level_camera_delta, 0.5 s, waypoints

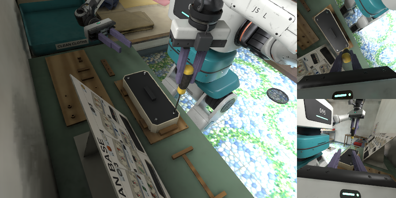R -59 439 668, 74 7 -67, -67 0 -74, 44. L 140 369 423, 0 100 0, 99 0 12, 29. Base. Camera 583, 7 74 67, 100 -9 0

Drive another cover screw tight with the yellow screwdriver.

R500500500500500500499 L499499501500397500472 B500500500
